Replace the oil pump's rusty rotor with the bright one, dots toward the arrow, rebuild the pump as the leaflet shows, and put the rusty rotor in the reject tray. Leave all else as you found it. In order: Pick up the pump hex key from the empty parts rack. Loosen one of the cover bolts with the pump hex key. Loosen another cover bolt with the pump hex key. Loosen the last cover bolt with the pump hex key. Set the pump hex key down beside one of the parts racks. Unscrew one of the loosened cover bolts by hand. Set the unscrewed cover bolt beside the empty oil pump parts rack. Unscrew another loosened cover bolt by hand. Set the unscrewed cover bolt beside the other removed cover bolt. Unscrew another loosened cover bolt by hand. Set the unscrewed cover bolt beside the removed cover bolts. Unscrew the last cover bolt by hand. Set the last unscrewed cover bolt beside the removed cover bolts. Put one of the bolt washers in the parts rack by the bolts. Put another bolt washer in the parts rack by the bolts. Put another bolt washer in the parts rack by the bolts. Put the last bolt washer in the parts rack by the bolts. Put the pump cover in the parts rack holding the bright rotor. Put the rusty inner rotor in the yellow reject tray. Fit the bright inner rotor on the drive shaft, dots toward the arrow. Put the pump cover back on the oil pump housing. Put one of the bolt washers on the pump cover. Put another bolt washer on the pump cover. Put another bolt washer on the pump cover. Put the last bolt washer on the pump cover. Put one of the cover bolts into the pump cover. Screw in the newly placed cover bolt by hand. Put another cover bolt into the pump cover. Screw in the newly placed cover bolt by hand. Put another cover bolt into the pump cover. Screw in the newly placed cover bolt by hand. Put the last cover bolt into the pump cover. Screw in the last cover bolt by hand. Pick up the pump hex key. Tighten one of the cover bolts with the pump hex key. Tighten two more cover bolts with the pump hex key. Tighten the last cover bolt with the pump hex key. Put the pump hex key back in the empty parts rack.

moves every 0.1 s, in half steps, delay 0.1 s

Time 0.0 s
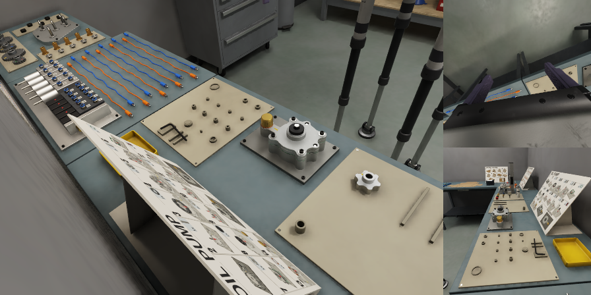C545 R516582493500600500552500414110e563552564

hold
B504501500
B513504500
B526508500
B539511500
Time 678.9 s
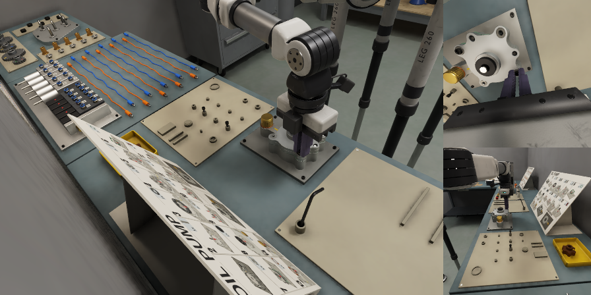C545 R530619360500600500550500414009e491557442

R500500500500606500500e500496500
R498500500500606500500
R498500500500606500500
R498500500500602500500
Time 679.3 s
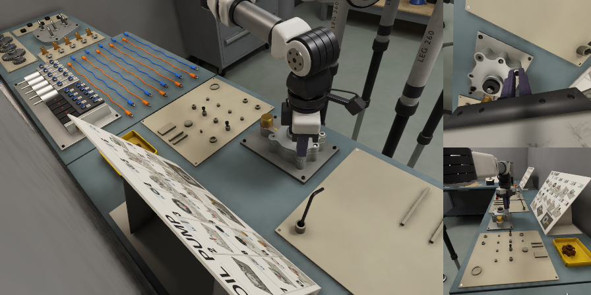C545 R530619360500600500473500404009e491556442

R500500500500578500500
R500500500500552500500
R500500500500538500500
R498500500500534500500
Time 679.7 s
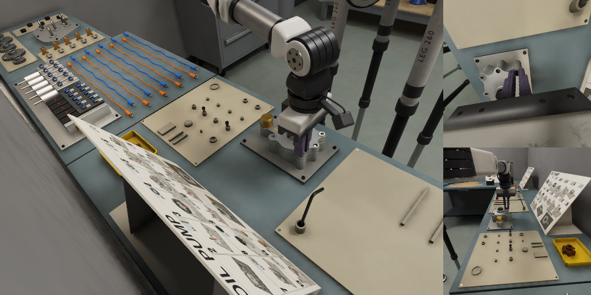C545 R530619360500600500428501430009e491553442

R500500500500498500500
hold
hold
R500500500500498500500
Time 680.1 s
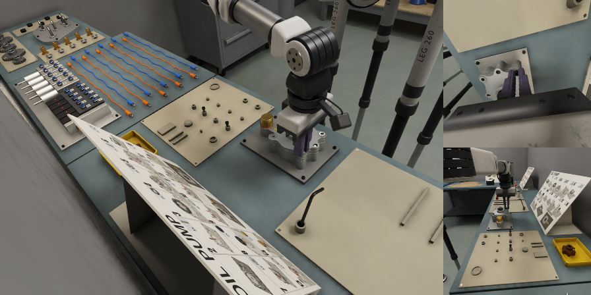C545 R530619361500600500426501432009e491553442

hold
R500500500500500500510
hold
hold
hold
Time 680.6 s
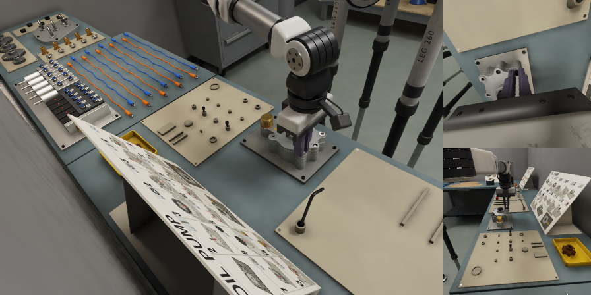C545 R530619361500600500427501432009e491553442

hold
hold
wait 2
R500482500500496500500
R498466502500492500500
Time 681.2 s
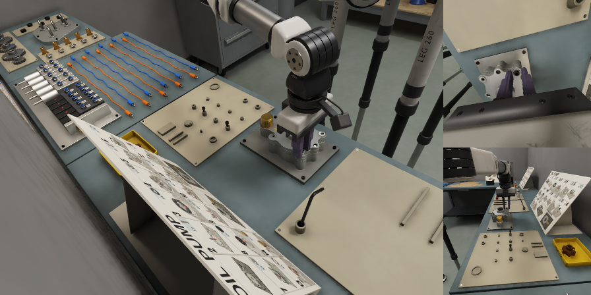C545 R530619361500600500427501432019e491553442

R487466514500484500500
R469476527500474500500
R455488538500468500500
R449494542500466500500
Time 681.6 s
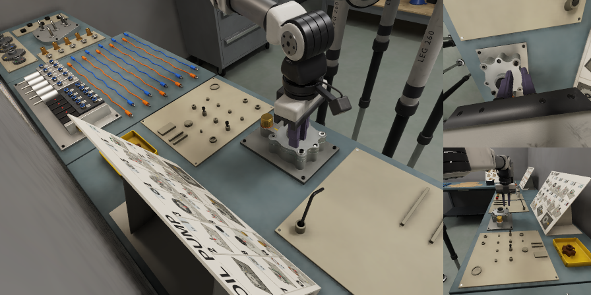C545 R526612363500600500436500424019e491550447

R446498544500466500500
R444500548500466500500
R442504552500466500500
R438506556500466500500
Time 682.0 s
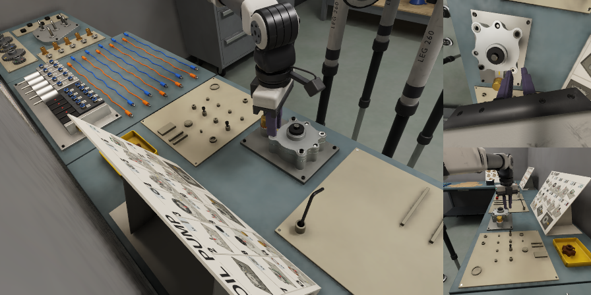C545 R515612373500600500457500410019e491552461

R436510562500466502500
R434514566502466502500
R434516568502468500500
R436518564500470500500
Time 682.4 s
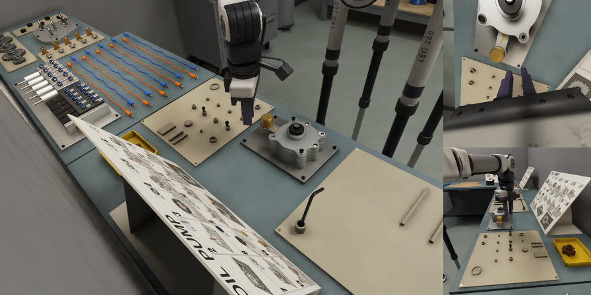C545 R501614387500600500482500402019e494555477

R448526552500474500500
R463532537500480500500
R481536519
R494536506
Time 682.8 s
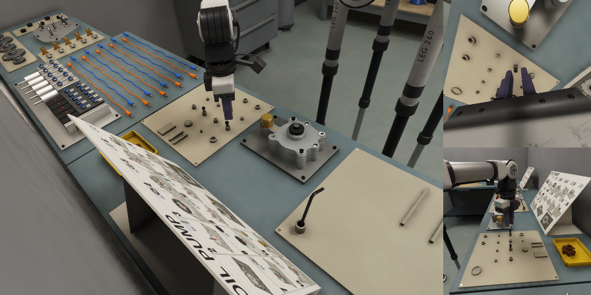C545 R490619398500600500501500400019e498559488

R500522500
hold
hold
R500500500
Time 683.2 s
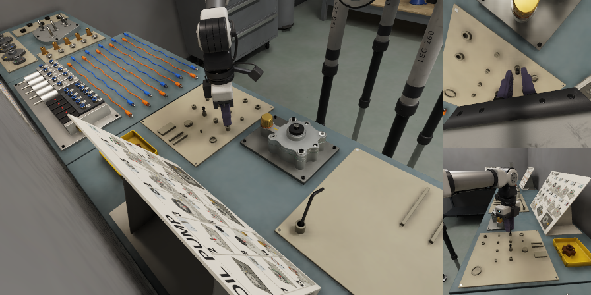C545 R489624399500600500502500400019e498562489

R500500500500500500503
R500504500
R498508500
R498508500
R498508498500500500495e498510498
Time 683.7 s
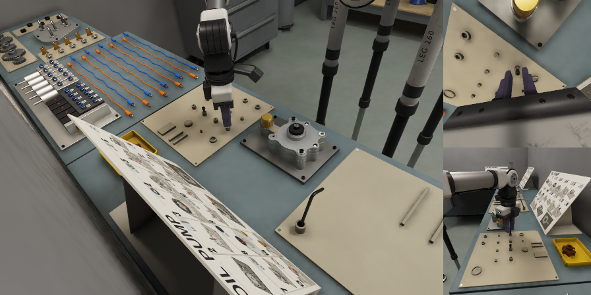C545 R489625399500600500502500400022e498562489

R498506498
hold
R500502500500500500505
hold
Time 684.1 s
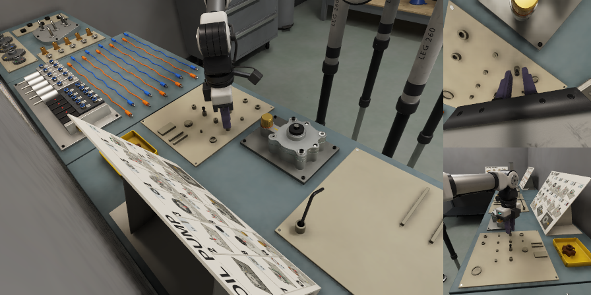C545 R488626399500600500502500400017e498563489

R500500500
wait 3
R500500500500500500494
hold
R500500500500500500494
hold
hold
R500500500500500500497
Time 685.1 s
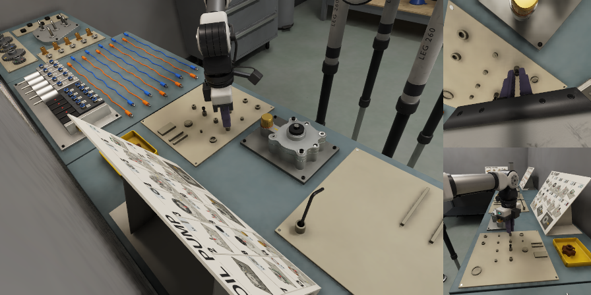C545 R488626399500600500502500400011e498563489

hold
R500500500500500500497
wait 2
R498482500
R500466500500496500500
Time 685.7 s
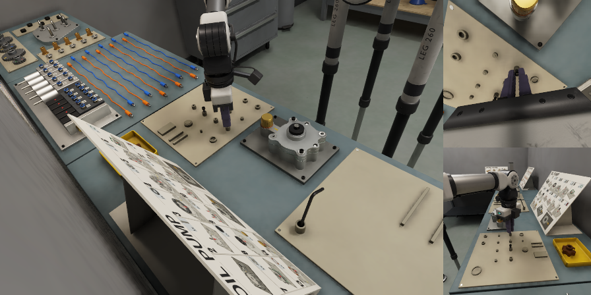C545 R488626399500600500502500400009e498563489

R506460496500488500500
R512462490500478500500
R516464487500470500500
R517466485500468500500
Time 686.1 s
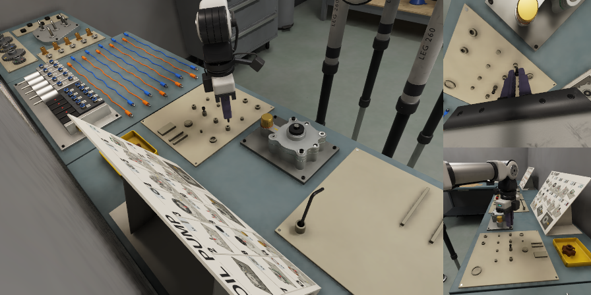C545 R490617397500600500514500401009e498559488

R517468485502466500500
R519470483500466500500
R521478481500466500500
R525486477500466500500
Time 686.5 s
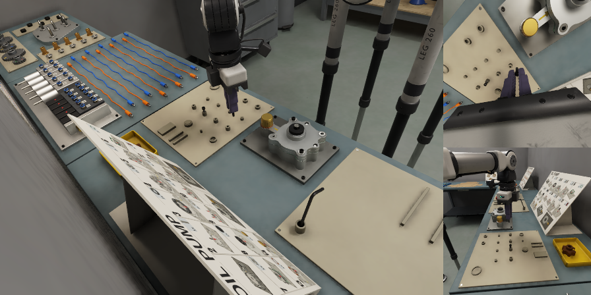C545 R494611394500600500539500408009e496556485

R527494477500466500500
R527496477500466500500
R527496477500466500500
R527494477500466500500
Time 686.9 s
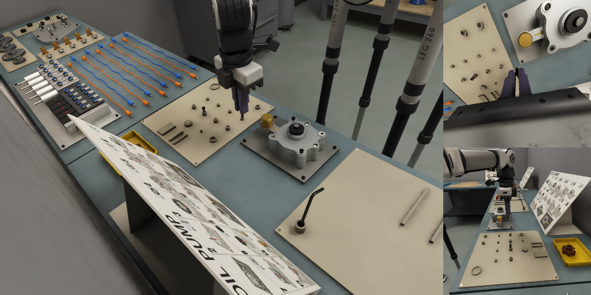C545 R500609389500600500561500421009e495555480

R527494475500466500500
R527496477500466500500
R527498477500466500500
R525498477500466500500
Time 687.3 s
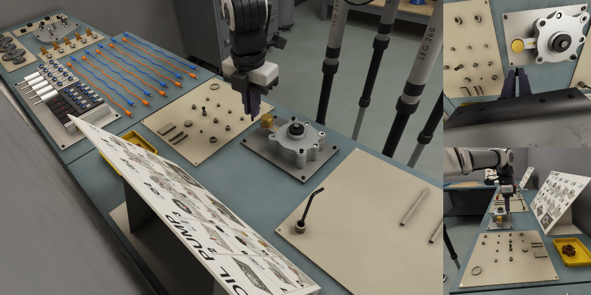C545 R506608384500600500580500440009e493555474

R525496477500466500500
R525496479500466500500
R527496479500466500500
R527496479500466500500
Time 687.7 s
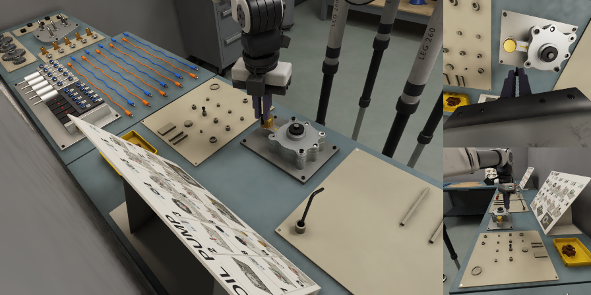C545 R511607379499600500593501462009e492555468

R523502481500468500500
R518510487500474498500
R510520494500480498500
R504528498500486500500
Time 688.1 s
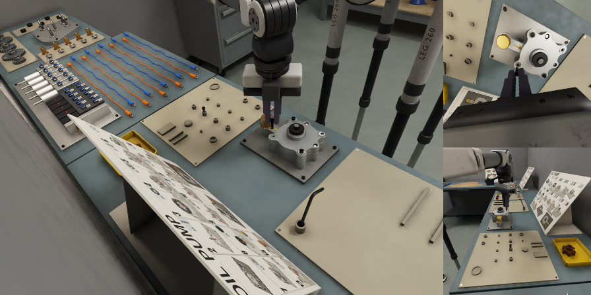C545 R516608376500600500599500483009e491556462

R502520500500492500500
hold
R500500500
hold
hold
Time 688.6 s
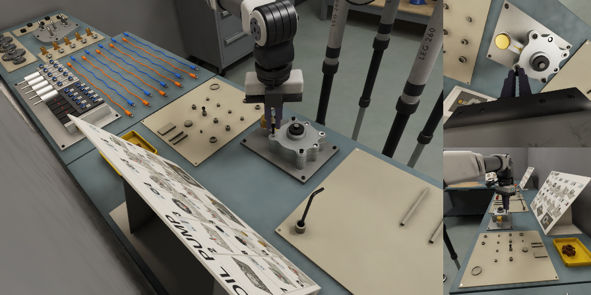C545 R516612375500600500599500489009e491558462

R500502498
R500504498
R498506498
R498506498
R500504500
